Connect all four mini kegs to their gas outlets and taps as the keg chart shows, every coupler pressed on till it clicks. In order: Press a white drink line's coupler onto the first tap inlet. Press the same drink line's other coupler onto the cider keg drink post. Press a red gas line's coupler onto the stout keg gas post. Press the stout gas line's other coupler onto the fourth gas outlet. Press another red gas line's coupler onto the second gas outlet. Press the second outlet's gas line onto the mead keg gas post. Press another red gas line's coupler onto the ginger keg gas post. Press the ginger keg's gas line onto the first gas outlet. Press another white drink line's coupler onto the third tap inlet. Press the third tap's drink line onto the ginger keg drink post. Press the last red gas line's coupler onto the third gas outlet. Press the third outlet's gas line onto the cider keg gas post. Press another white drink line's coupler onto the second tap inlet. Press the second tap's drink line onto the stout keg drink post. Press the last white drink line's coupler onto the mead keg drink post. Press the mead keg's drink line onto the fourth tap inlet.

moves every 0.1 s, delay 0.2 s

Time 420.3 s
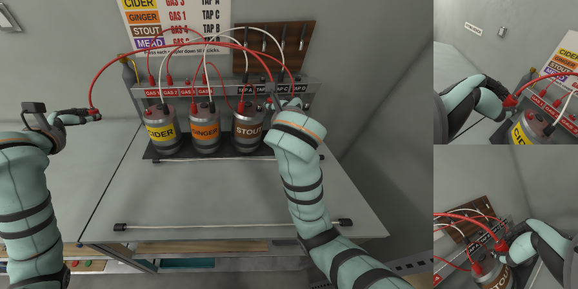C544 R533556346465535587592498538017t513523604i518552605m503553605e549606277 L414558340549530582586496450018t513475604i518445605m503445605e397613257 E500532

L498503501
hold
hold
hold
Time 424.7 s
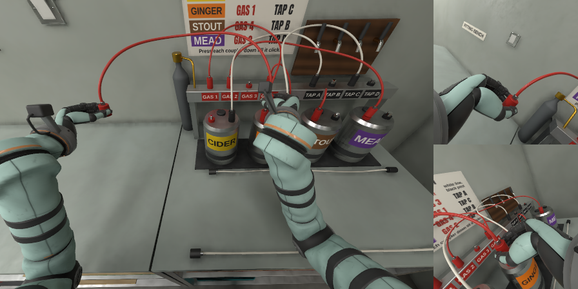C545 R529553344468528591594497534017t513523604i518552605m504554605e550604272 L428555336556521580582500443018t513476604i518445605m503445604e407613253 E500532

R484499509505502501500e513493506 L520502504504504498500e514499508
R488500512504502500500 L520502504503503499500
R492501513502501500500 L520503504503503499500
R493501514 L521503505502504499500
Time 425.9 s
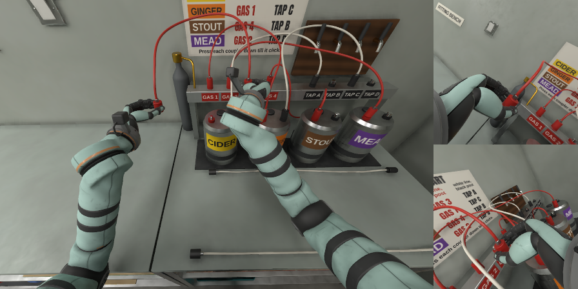C545 R520553366471521593595498530017t513523604i518552605m504554605e550594281 L460559345567511573574503432018t513476604i518445605m503445604e422615256 E500532

R498502518e506489508 L521506505498500499500e509490518
R498502518499499499500 L520507506498500499500
R499503518498499499500 L519507507e512490516
R501503517498500499500 L521507507499501499500e505487518
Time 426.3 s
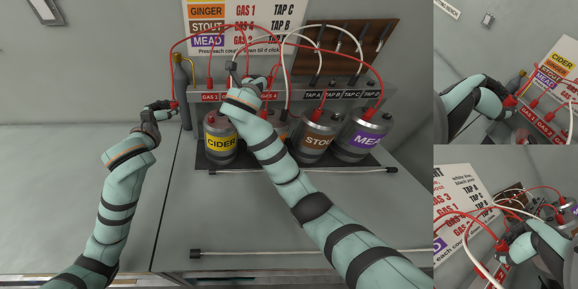C545 R520554376471523593595498530017t513523604i518552605m504554605e549590283 L470562348567512573574500433018t513475604i518445605m503445604e427614259 E500532

R502504516 L519508507
R502504516e506488507 L517508507e513491514
R504505516500500499500t502513497e503490506 L518510508500500499500
R506504515 L518511510
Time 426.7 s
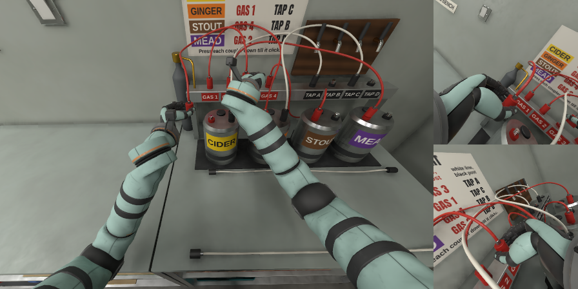C545 R522556384472525593596498529017t513523604i518552605m504554605e549585286 L479565352568512573573498432018t513475604i518445605m503445604e428612263 E500532

R507504514 L517511511
R507504514 L516512511
R506503513 L514511511e513487515
R504503510 L511509509
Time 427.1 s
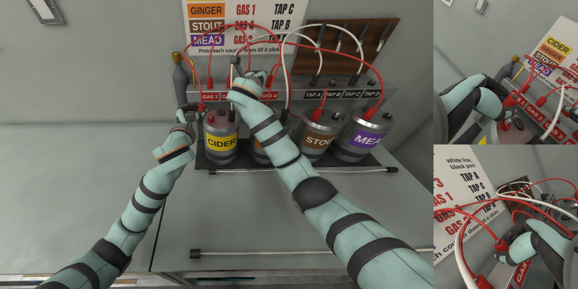C545 R525557392472525593596498529017t513523604i518552605m504554605e550582287 L487570358567512573574498432018t513475604i518445605m503445604e433611264 E500532

R502503506 L507507506
R501501503 L504505503
L501502501
Lt500489497
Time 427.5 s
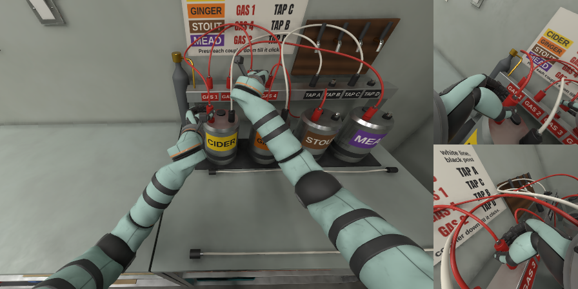C545 R528558397472525593596498529017t513523604i518552605m504554605e550579288 L492574362568512573573498432018t513475604i518445605m503445605e435610266 E500532

R498501497
hold
hold
R497500497
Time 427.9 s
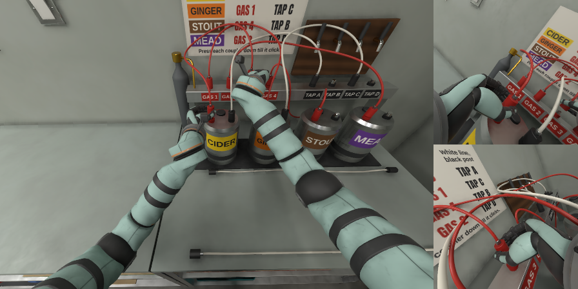C545 R528559397472525593596498529017t513523604i518552605m504554605e551579288 L492574362568512573573498432018t512475604i518445605m503445605e435610266 E500532

hold
hold
R497499496 L498498498
hold
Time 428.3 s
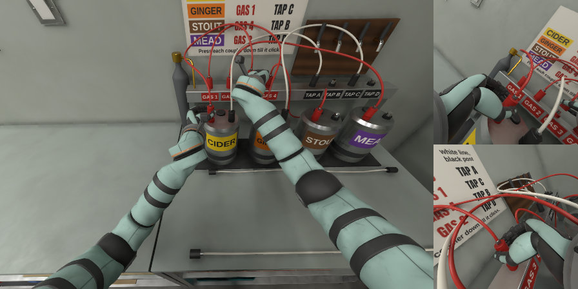C545 R528559397472525593596498529017t513523604i518552605m504554605e550579288 L492574362568512573573498432018t512475604i518445605m503445605e435610266 E500532

hold
L499500498
R497501497
R497503498
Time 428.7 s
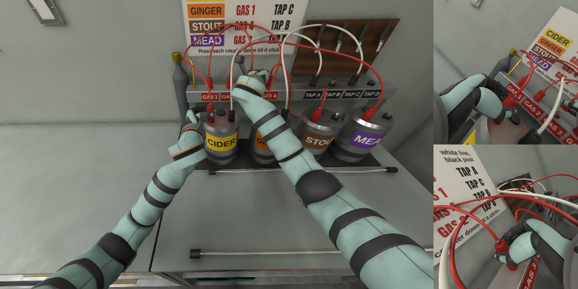C545 R528558397472525593596498529017t513523604i518552605m504554605e550579288 L492573362568512573573498432018t512475604i518445605m503445605e435610266 E500532

R497505498
R497506498
R498506498
R498505498
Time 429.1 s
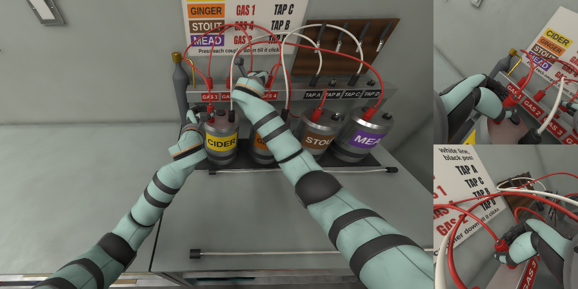C545 R528560397472525593596498529017t513523604i518552605m504554605e550580288 L492573362568512573573498432018t512475604i518445605m503445605e435610266 E500532

R498504497
R497504497t502514496m499497500
R497504497
R497505497
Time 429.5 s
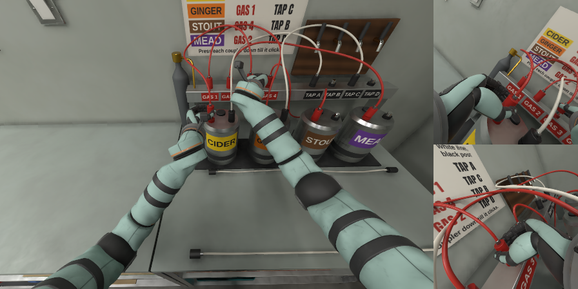C545 R528562397472525593596498529017t513524604i518553605m504554605e550581288 L492573362568512573573498432018t512475604i518445605m503445605e435610266 E500532

R498505498
R498499497 L498500498
hold
R497498498
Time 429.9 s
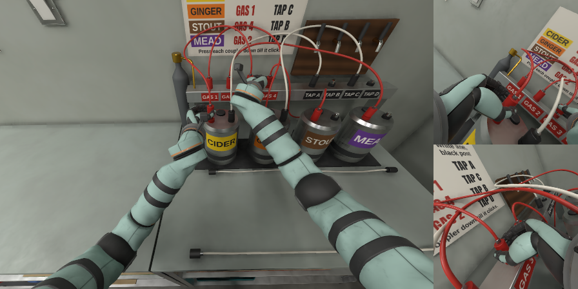C545 R528563397472525593596498529017t514524604i518553605m503554606e550581288 L492573362568512573573498432018t512475604i518445605m503445605e435610266 E500532

hold
hold
hold
hold
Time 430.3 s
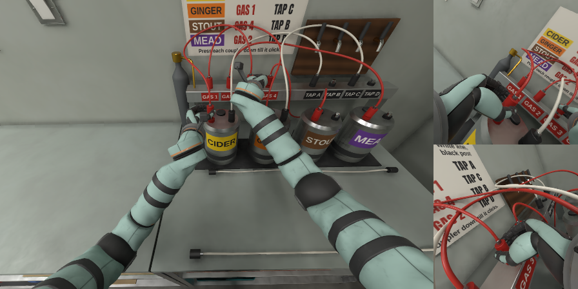C545 R528563397472525593596498529017t513524604i518553605m502554606e550581288 L492573361568512573573498432018t512475604i518445605m503445605e435610266 E500532

Rt502518494i499486495m501494498
R497500497t503528488i499479491m501490496
R496501496t504532485i499477489m501488495
R496502496i500476489
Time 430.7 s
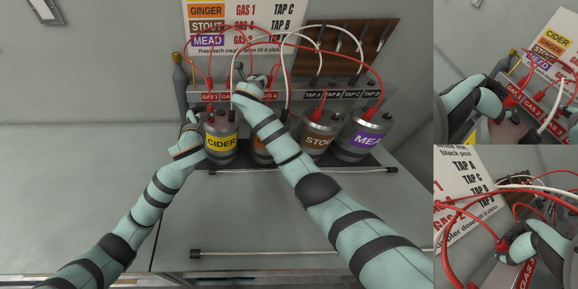C545 R528563397472525593596498529017t512525604i517553605m503554606e550581288 L492573361568512573573498432018t512475604i518445605m503445605e435610266 E500532

R497503496m501488495
R497505497
R497506497i500476489
R497506497
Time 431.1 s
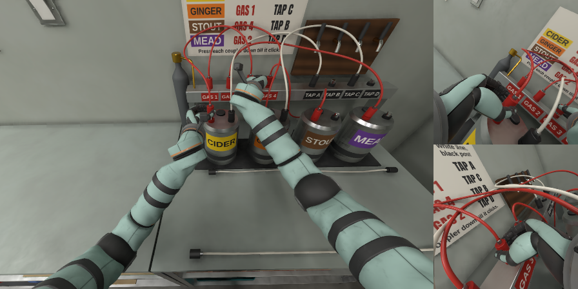C545 R527563397472525593596497529016t513525604i516553605m503554606e550582288 L492573362568512573573498432018t512475604i518445605m503445605e435610266 E500532

R497507497
R496507497
R496508497
R497509497499499500500
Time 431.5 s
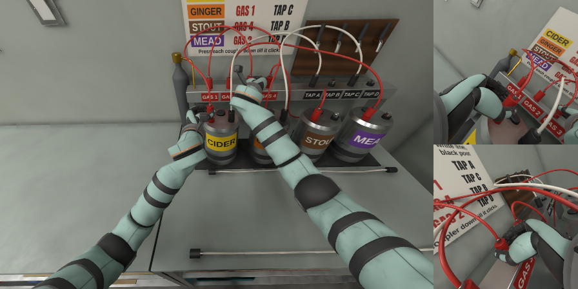C545 R527564397472524593596497529016t515526604i518553606m503554606e550582288 L491573362568512573573498432018t512475604i518445605m503445605e435610266 E500532

R497509498
R497508497
R497509497t500530486m500487495
R497510497t502531485i498476489m500486494e497498501
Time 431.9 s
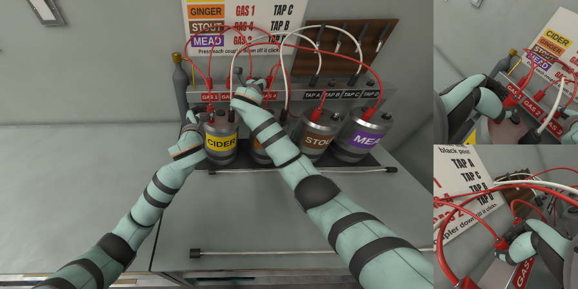C545 R527565398472524593595497530016t515526604i518553606m504554606e550583288 L491573362568512573573498432018t512475604i518445605m503445605e435610267 E500532

R497501498500500500500e502492504 L498501499
R497501498499500500500
hold
hold
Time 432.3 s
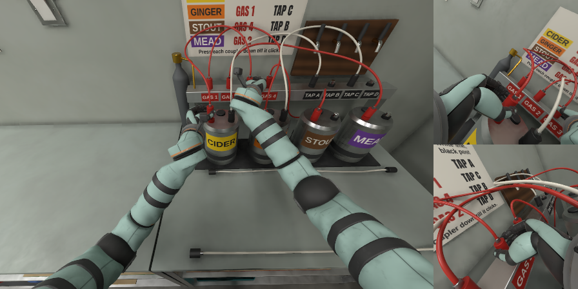C545 R527565397472524593595497530016t516526604i521553606m503554606e550582287 L491573362568512573573498432018t512475604i518445605m503445605e435610266 E500532

hold
hold
R497500496
hold
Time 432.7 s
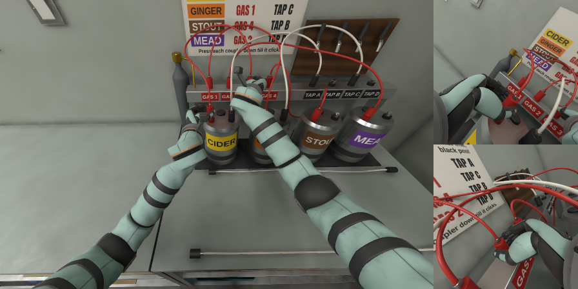C545 R528565397472525593595497530016t516526604i521553606m503554606e550583287 L491573362568512573573498432018t512475604i518445605m503445605e435610266 E500532

R497499497
R497498497
R497497497
R498496496
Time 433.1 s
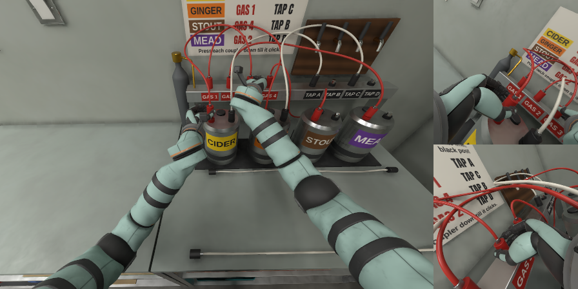C545 R528565397472525593596498530016t515525604i521553606m503554606e550582287 L491573361568512573573498432018t512475604i518445605m503445605e435610266 E500532

hold
R497497496500500499500
Rt506532484i496478490m502487494
hold
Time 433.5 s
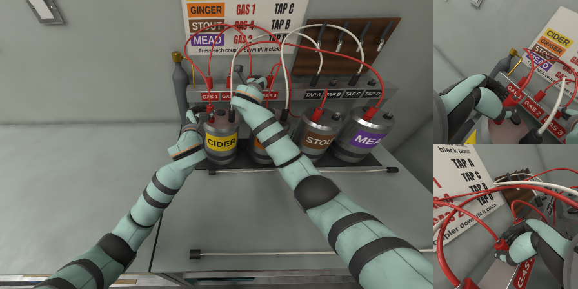C545 R528564396472526593596497529016t513525604i521552605m502554606e550582286 L491573361568512573573498432018t512475604i518445605m503445605e435610265 E500532

hold
R497500496
R497502496
R497504496
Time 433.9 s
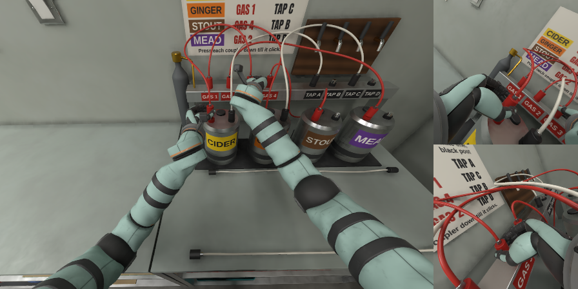C545 R527564397472525593596497529016t513525604i518553605m504554606e550582287 L491573361568512573573498432018t512475604i518445605m503445605e435610265 E500532

R498505497
hold
hold
R497502497t503525490i499482493m499490496
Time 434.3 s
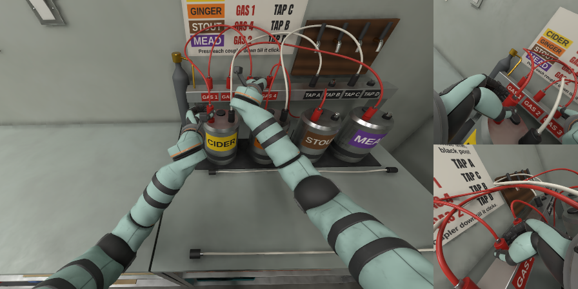C545 R528565397472525593596497529016t516525604i518553606m505554606e550583287 L491573361568512573573498432018t512475604i518445605m503445605e435610266 E500532

Rt501509498i499494498m500497499
R497501497t500499500i499500500m500501500
Rt500499500i499501500m501501500
Rt500498500i500501500m501502500
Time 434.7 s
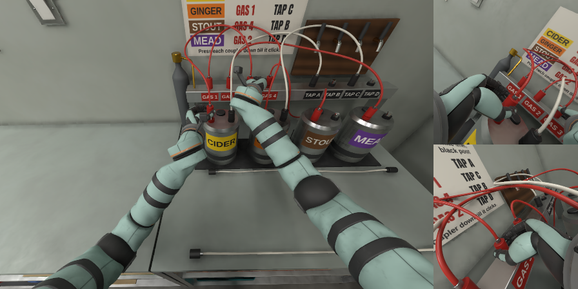C545 R527565397472525593596497529018t516524604i518554606m504555606e550583287 L491573362568512573573498432018t512475604i518445605m503445605e435610266 E500532

Rt500498500i500502500m500502500
Rt499495499i500506499m500505499
Rt498495500i500507499m499506499
Ri500504499m499503499
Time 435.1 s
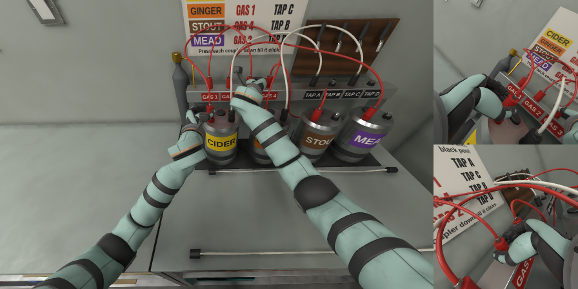C545 R527565397472525593596497529024t515521604i518557606m505558606e550583287 L491573361568512573573498432018t512475604i518445605m503445605e435610266 E500532

Rt498498501m499501500
R499500497
hold
R499500497
